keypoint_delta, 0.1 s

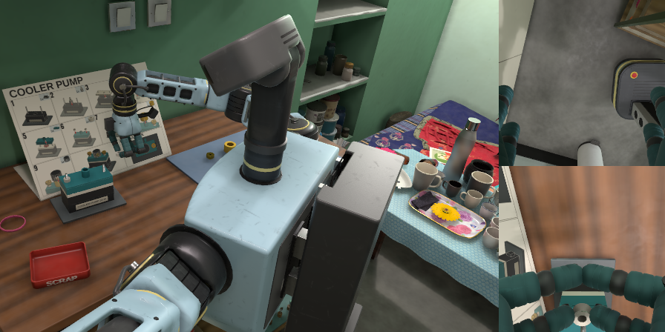R -257 691 1054, 0 100 1, 60 1 -80, 0, tips 18 -6 108, 19 7 108, -19 14 109, -19 -13 109. L -400 590 313, 0 100 0, 44 0 90, 112, tips 19 66 131, 19 -66 131, -19 -66 131, -19 66 131. Base. Camera 811, 6 55 84, 99 -11 0

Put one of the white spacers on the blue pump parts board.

R538507533501501499501501500t500501499i500498498m500497499r500504498 L500500500 B500500500
